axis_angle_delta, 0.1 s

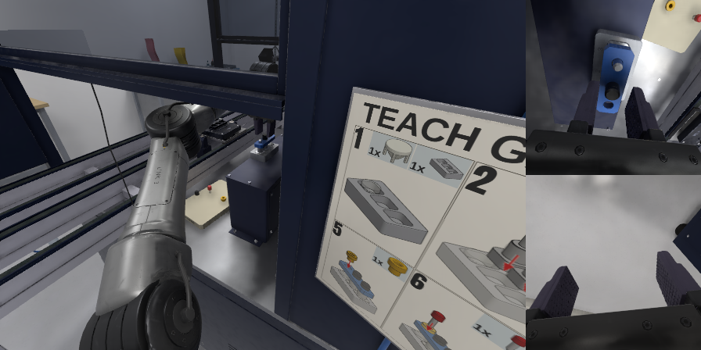R 222 -130 629, 0 0 -100, 0 100 0, 94. L 239 818 1078, 0 0 -100, -82 58 0, 34. Base. Head 85 33. Camera 168 89 1376, 7 84 -54, 100 -9 0

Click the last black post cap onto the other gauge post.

right position: 0.0 0.0 0.0
left position: -1.9 0.7 0.6; rotation: 0.23 -0.14 0.96 4.2
base: 0.0 0.0 0.0
